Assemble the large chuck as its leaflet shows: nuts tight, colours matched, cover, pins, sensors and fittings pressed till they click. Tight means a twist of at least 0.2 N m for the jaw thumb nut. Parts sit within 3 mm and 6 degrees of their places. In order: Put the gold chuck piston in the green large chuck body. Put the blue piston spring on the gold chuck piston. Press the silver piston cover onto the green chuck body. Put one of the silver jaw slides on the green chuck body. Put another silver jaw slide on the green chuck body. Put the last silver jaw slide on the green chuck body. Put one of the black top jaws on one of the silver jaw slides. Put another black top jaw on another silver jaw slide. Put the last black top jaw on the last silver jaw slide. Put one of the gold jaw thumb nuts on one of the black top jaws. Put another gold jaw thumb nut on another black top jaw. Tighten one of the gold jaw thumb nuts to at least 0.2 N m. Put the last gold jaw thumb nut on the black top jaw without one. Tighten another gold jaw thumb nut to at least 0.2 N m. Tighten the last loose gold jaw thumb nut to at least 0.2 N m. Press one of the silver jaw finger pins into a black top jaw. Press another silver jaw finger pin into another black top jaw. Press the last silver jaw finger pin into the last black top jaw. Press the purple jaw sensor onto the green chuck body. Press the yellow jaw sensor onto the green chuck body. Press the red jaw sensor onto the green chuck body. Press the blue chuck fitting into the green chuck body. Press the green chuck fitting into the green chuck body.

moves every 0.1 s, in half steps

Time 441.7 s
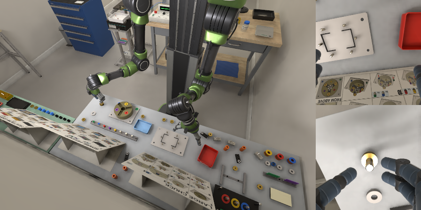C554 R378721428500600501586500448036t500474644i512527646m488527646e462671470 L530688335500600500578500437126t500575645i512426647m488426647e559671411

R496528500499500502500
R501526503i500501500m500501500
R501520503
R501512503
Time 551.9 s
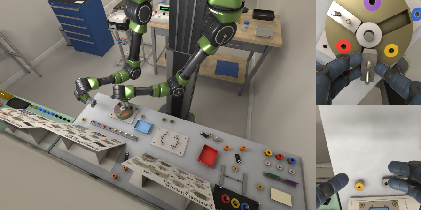C554 R367712410500600501593500464050t500466631i512533632m488533632e448678458 L436715408500600500488501599014t500516645i512485647m488485646e522672410

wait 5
L504498500
hold
hold
hold
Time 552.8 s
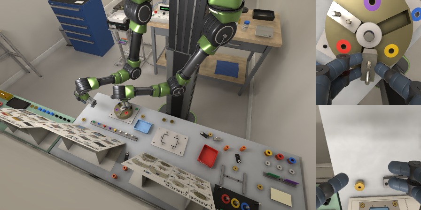C554 R367712410500600501593500464050t500466631i512533632m488533632e448678458 L436715408500600500487500599014t500516645i512485647m488485646e522672410

hold
L504498500
L505500498
L506502496
L506504496
L506504496
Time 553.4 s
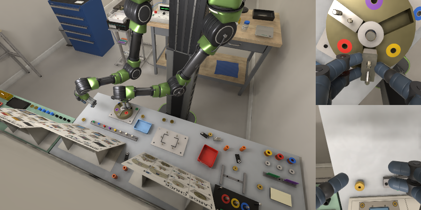C554 R367712410500600501593500464050t500466631i512533632m488533632e448678458 L437716408500600500488500599014t500516645i512485647m488485646e522672410

L505504498
L503504499
L502504501
L502502501
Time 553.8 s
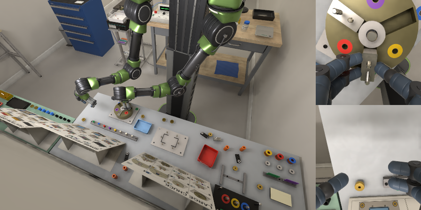C554 R367712410500600501593500464050t500466631i512533632m488533632e448678458 L437717407500600500487500599014t500516645i512485647m488485646e522672410

L502502501
L502502501
L502504501
L504504502
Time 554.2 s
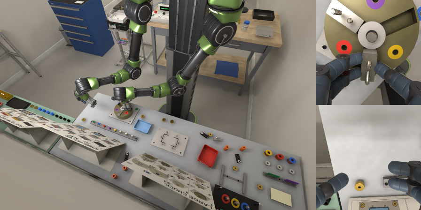C554 R367712410500600501593500464050t500466631i512533632m488533632e448678458 L437718407500600500487500599014t500516645i512485647m488485646e522672410

L504504502
L504504500t500488496i500514494
L504504500
L503504499
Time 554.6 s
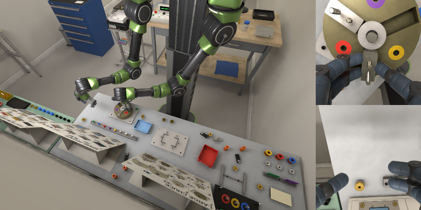C554 R367712410500600501593500464050t500466631i512533632m488533632e448678458 L437719407500600500488500599015t500517645i512485646m488485646e523672410

hold
L502502501
L504504502t500487495i500512495
L504504502
